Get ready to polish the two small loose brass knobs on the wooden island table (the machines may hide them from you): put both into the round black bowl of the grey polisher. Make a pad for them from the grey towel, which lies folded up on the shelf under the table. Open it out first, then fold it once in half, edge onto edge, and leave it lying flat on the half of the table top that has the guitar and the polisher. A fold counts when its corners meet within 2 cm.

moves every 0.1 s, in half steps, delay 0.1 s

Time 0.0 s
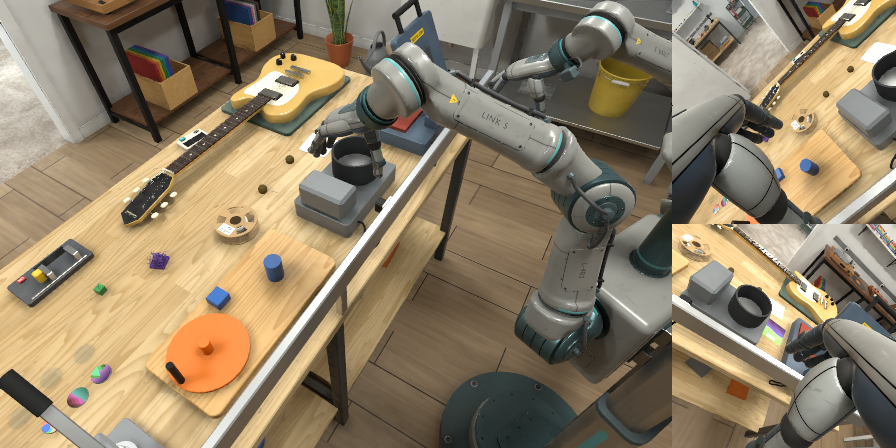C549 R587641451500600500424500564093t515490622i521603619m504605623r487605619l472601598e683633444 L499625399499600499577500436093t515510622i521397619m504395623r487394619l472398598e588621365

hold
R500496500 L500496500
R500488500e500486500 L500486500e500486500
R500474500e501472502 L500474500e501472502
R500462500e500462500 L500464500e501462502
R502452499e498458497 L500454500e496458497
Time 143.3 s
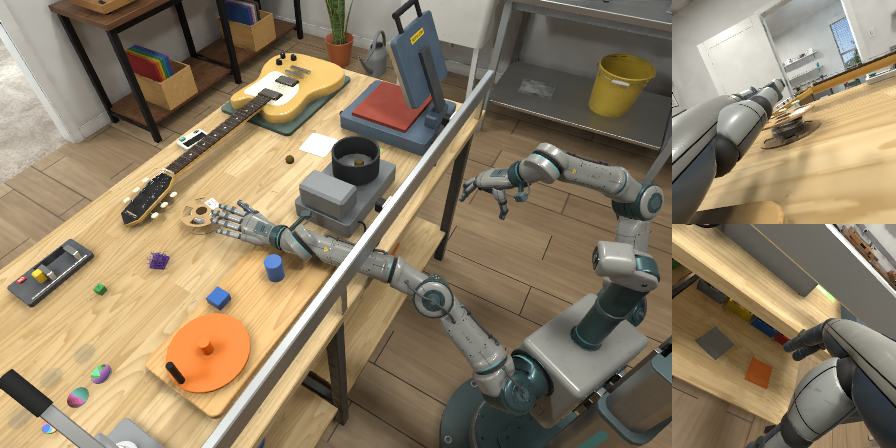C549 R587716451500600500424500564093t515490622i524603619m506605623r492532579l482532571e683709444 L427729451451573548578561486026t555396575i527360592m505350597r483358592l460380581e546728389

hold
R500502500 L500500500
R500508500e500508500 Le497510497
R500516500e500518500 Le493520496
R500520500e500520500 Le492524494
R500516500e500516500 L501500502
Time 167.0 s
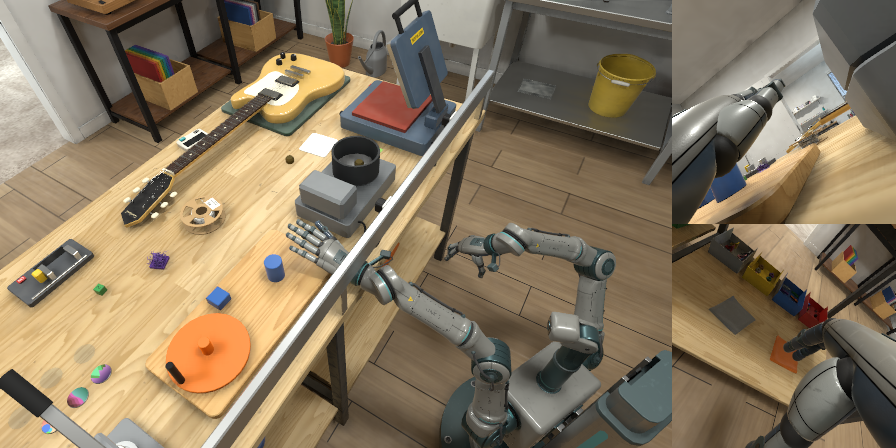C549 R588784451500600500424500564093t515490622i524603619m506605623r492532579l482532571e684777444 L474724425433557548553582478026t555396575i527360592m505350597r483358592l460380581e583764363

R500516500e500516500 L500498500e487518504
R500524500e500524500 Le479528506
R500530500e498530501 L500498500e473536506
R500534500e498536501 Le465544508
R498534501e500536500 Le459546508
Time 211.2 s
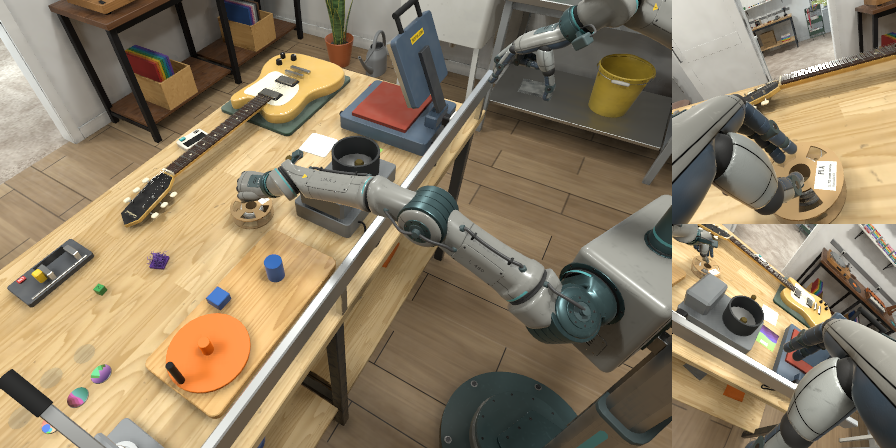C549 R587626451500600500424500564093t515490622i524603619m506605623r492532579l482532570e683619444 L437704461491591541594521474020t515470622i524434623m506436623r491468578l482468570e533651385

Lt498554491i500442480m499450491r494445537l492466531
Lt500549483i498454477m497446480r496412519l486430522
Lt501531484i496477484r499420496l489421497
Lt502515488i497495494l492444479
Li499497496m500494495l500477483
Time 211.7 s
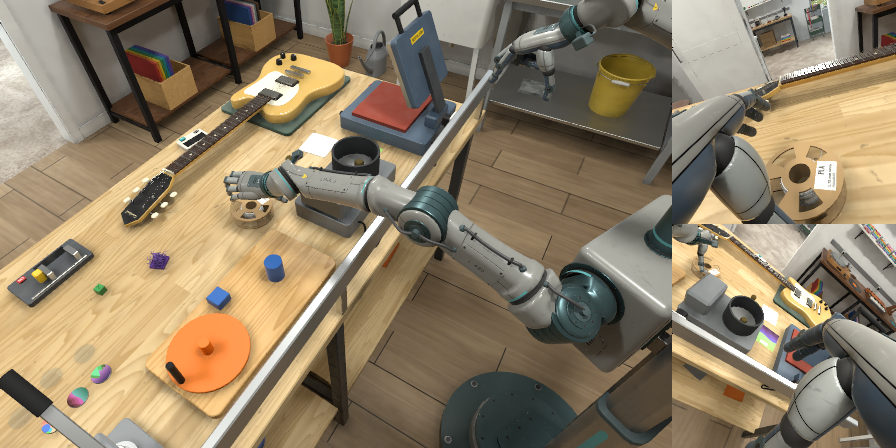C549 R587626451500600500424500564093t515490622i524603619m506605623r492532579l482532570e683619444 L437704461491591541594521474093t514532611i522372602m504371606r487377606l468392593e533651385

Lr501494496l501493492
Lt500501498m500499499l501496494
Lt500500501i500501502m500502502r500499499
Lt500495506i498507508m499521510r499509507l500500501
Lt500485513i495517515m500560510r499549516l502522519
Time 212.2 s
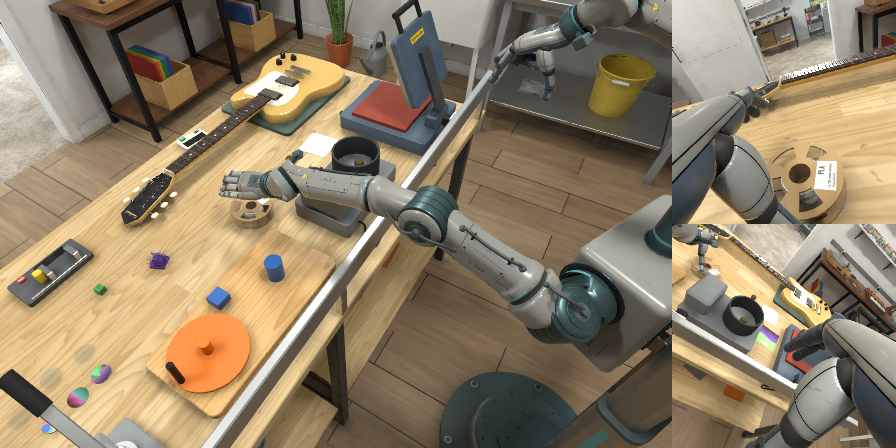C549 R587626451500600500424500564093t515490622i524603619m506605623r492532579l482532570e683619444 L437704461491591541594521474093t515537606i521371600m504370604r488368600l468377578e533651385

Lt499480513i495520515m501581492r501585498l507559523
Lt502480510i497519511m503570475r504584472l511580498
Lt501486505m501536478r508549467l511565476
Lt503494502i499505502m501511488r505517478l509533471
Lt499498500i499502501m501504493r500503495l503508486
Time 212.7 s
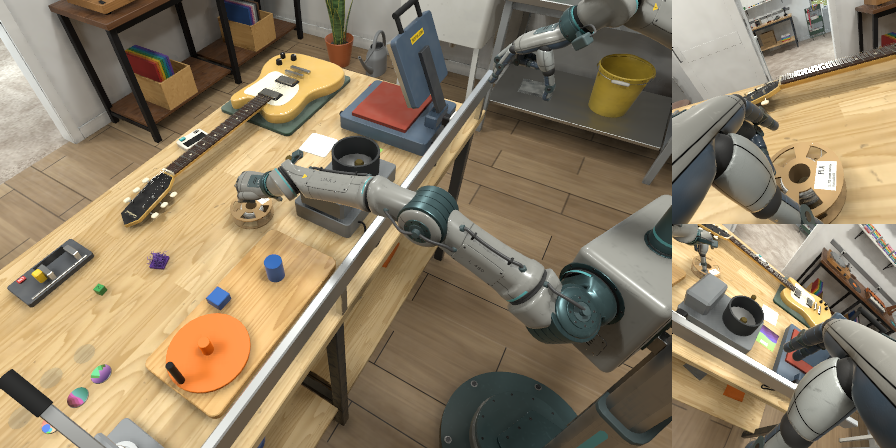C549 R587626451500600500424500564093t515490622i524603619m506605623r492532579l482532570e683619444 L437704461491591541594521474068t516511623i516395618m506461592r491465585l479463582e533651385

L500500500500502500500t498497499i499503501r500503494l502502493
L499506498496506502500t498496500i500504501
L501512497491512505500t499499500i500501500
L501516497489518506500t500495500i500502501
L501516497489518506500t500493500i500504502
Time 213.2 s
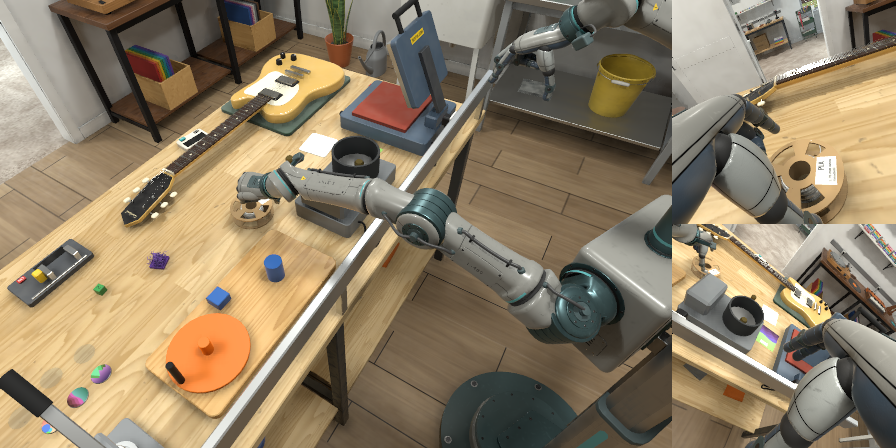C549 R587626451500600500424500564093t515490622i524603619m506605623r492532579l482532570e683619444 L437706461492592538592522467061t515508622i515399619m506464587r491469578l481467571e533652384

L500516496489518506500t500489500i500508503
L503516496489518506500t500494500i500509503
L503516496490518508500t500490500i500511502
L501514497490518508500t500496500i500503501m500500499r500500499l501500499
L501518497489518506500t500501500m499500500l501500500
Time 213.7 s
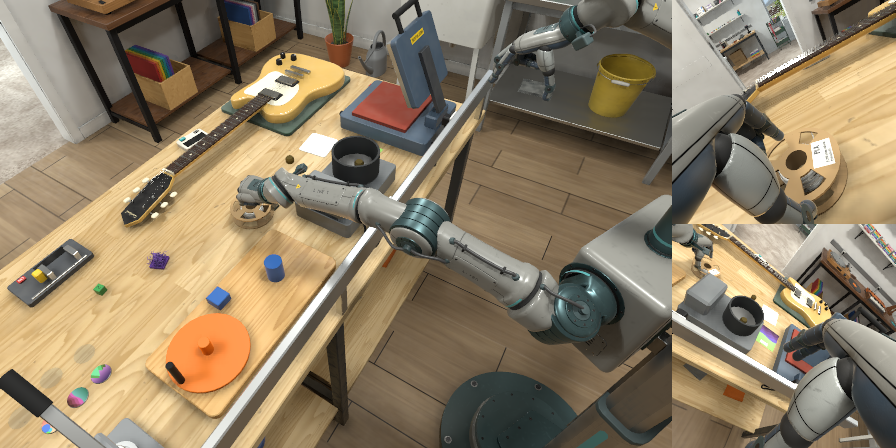C549 R587626451500600500424500564093t515490622i524603619m506605623r492532579l482532570e683619444 L437710459491595530583523450042t515495622i515411622m506464587r491469578l481467571e530655381

L501524497491514505500t500499500i500505501
L499530498495510503500i500504501m500500501
L499534498496508502500t500497500i500505501
L499526498t500497500i500503500
L500512500
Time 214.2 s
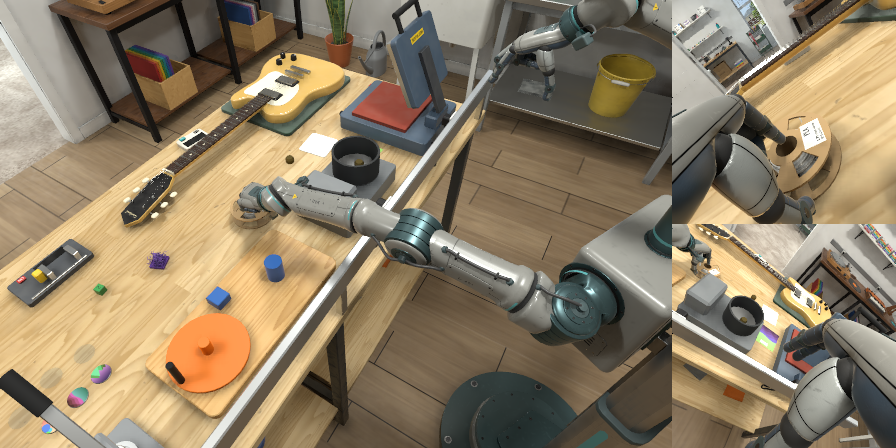C549 R587626451500600500424500564093t515490622i524603619m506605623r492532579l482532570e683619444 L437718458491597524576522440038t515493622i516415623m506464587r491469578l482468570e527661380

Lt500498500
Lt499498500i499500500
Lt499497500
Lt500498500
hold
L500506500
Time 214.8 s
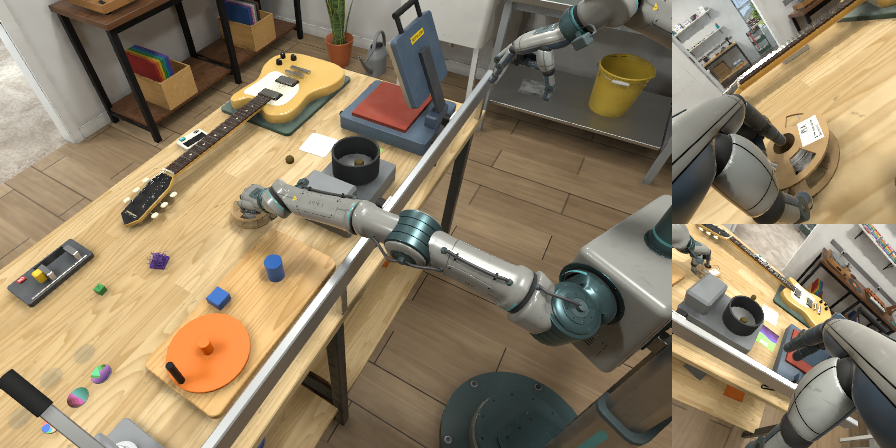C549 R587626451500600500424500564093t515490622i524603619m506605623r492532579l482532570e683619444 L437718458491596525577522440033t515488622i515417623m506464587r491469578l482468570e527662380

L500514500
L497520499499500498500
L496520500
L498514501
L500504500
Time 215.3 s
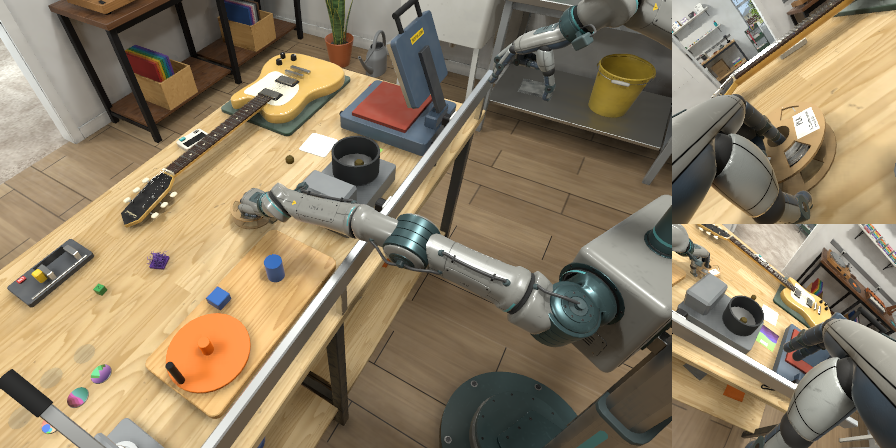C549 R587626451500600500424500564093t515490622i524603619m506605623r492532579l482532570e683619444 L437723458492597524577522440033t515488622i515417623m506464587r491469578l482468570e527665381

hold
hold
L507500496496500497500
L516502491492500493500
L519500489489500492500
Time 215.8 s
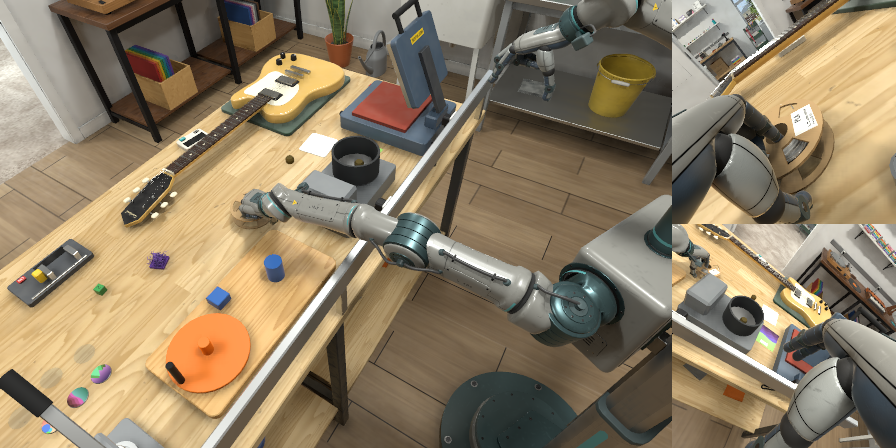C549 R587626451500600500424500564093t515490622i524603619m506605623r492532579l482532570e683619444 L438723458493597522577519439033t515488622i515417623m506464587r491469578l482468570e527665381

L518500490486500492500
L518502492485500490500
L517504493486500492500
L511502494492500493500
L504500498496500497500
